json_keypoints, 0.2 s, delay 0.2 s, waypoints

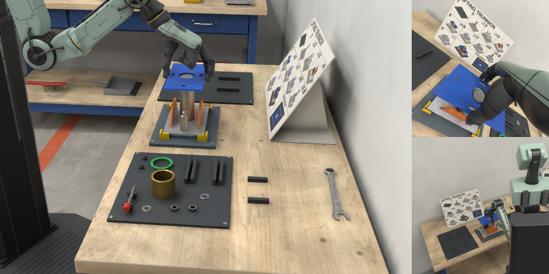R 530 216 1023, 0 0 -100, 90 44 0, 102, tips 19 -3 149, 30 118 150, 8 118 150, -14 52 67. Base. Camera 1238 -874 1512, -45 76 -47, 86 51 1
{"arm": {"points": [529.7, 215.3, 1142.9, 475.2, 188.7, 1022.6, 585.2, 242.4, 1023.2], "thumb": [18.7, -3.3, 149.0], "index": [30.4, 118.1, 150.2], "middle": [8.3, 118.2, 149.9], "ring": [-13.6, 52.2, 66.9]}, "base": [0.0, 0.0, 0.000]}

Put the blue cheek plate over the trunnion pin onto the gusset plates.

{"arm": {"points": [531.0, 215.1, 1113.3, 482.0, 191.6, 993.4, 579.2, 239.2, 993.2], "thumb": [20.3, 19.4, 151.1], "index": [29.8, 106.8, 152.0], "middle": [8.2, 105.7, 149.9], "ring": [-13.6, 52.3, 66.8]}}
